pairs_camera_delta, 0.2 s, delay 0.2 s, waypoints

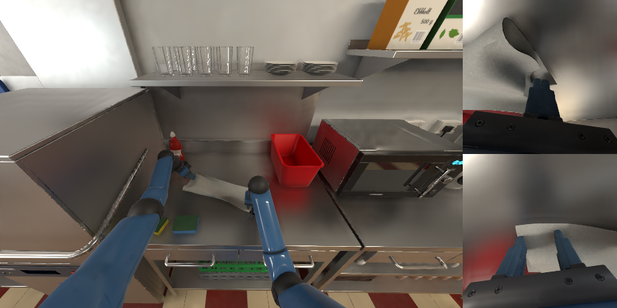R 112 259 755, 5 63 78, -99 -9 13, 47. L -228 136 916, 41 54 74, -59 -46 66, 2. Camera 664, 0 -82 -58

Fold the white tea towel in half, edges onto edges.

R: position x=+1 y=+2 z=+1 rotation rx=+0.2 ry=+0.0 rz=-0.1 grip=+1 | L: position x=-3 y=-19 z=-13 rotation rx=-0.3 ry=-0.3 rz=+0.7 grip=+10
